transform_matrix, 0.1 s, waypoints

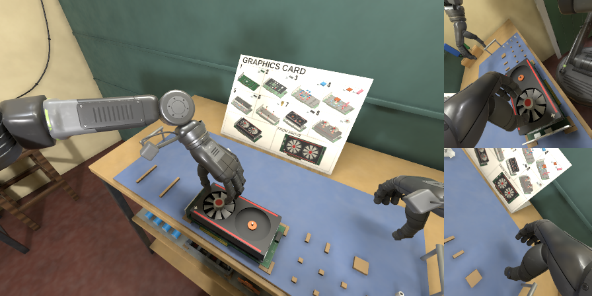R 408 -292 122, 0 0 -100, 100 1 0, 63, tips 15 8 125, 21 85 126, 4 86 126, -12 86 122, -27 88 109. L 433 71 102, 0 0 -100, 38 93 0, 42, tips 15 -18 125, 21 -75 125, 4 -76 126, -12 -76 122, -28 -78 109. Base. Camera 146 12 516, 73 12 -68, 14 -99 -2
right matrix: -0.007 1.000 0.001 0.408 1.000 0.007 0.005 -0.292 0.005 0.001 -1.000 0.122; gripper: 0.063; thumb: 0.015 0.008 0.125; index: 0.021 0.085 0.126; middle: 0.004 0.086 0.126; ring: -0.012 0.086 0.122; little: -0.027 0.088 0.109
left matrix: -0.926 0.377 -0.001 0.433 0.377 0.926 -0.001 0.071 0.001 -0.001 -1.000 0.102; gripper: 0.042; thumb: 0.015 -0.018 0.125; index: 0.021 -0.075 0.125; middle: 0.004 -0.076 0.126; ring: -0.012 -0.076 0.122; little: -0.028 -0.078 0.109
base: 0.000 0.000 0.000

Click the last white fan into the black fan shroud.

right thumb: 0.016 0.007 0.125; index: 0.021 0.086 0.126; middle: 0.004 0.087 0.126; ring: -0.012 0.085 0.121; little: -0.027 0.088 0.110
left matrix: -0.996 0.093 -0.001 0.521 0.093 0.996 0.000 0.081 0.001 0.000 -1.000 0.104; gripper: 0.044; index: 0.021 -0.076 0.125
